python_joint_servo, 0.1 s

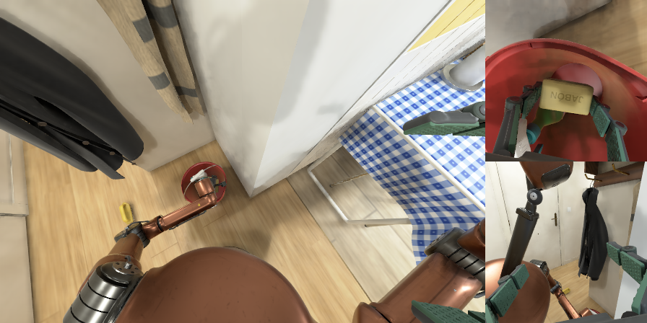R joints 86 67 8 111 -37 68 -28, 452 -120 1103, -16 98 -7, 96 17 24, 138. L joints 26 36 -35 111 13 -82 -32, 583 251 210, 23 6 -97, -96 -16 -24, 86. Torso joints 5. Head 15 69. Camera 409 15 1238, 35 10 -93, 26 -96 0
right.servo_j([1.502, 1.161, 0.136, 1.944, -0.653, 1.192, -0.496])
right.gripper.move(0.138)
left.servo_j([0.459, 0.626, -0.609, 1.941, 0.225, -1.424, -0.552])
left.gripper.move(0.086)
torso.move(0.005)
head.move(0.266, 1.200)

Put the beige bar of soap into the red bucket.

right.servo_j([1.501, 1.160, 0.136, 1.944, -0.653, 1.192, -0.497])
left.servo_j([0.469, 0.602, -0.633, 1.779, 0.235, -1.273, -0.587])
left.gripper.move(0.077)
